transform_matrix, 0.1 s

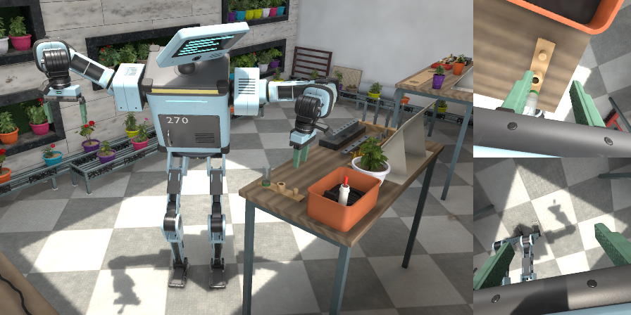R 417 -387 306, 0 0 -100, 0 -100 0, 110. L 441 441 174, -3 -4 -100, 83 -57 0, 51. Base. Camera 1705 228 807, -90 -1 -44, -2 100 1
right matrix: 1.000 0.000 0.000 0.417 0.000 -1.000 0.000 -0.387 0.000 0.000 -1.000 0.306; gripper: 0.110
left matrix: 0.564 0.825 -0.029 0.441 0.824 -0.565 -0.038 0.441 -0.048 -0.003 -0.999 0.174; gripper: 0.051
base: 0.000 0.000 0.000

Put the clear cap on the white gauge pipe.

right matrix: 1.000 0.000 0.000 0.418 0.000 -1.000 0.000 -0.387 0.000 0.000 -1.000 0.306
left matrix: 0.561 0.825 -0.064 0.402 0.819 -0.565 -0.098 0.404 -0.118 0.003 -0.993 0.159
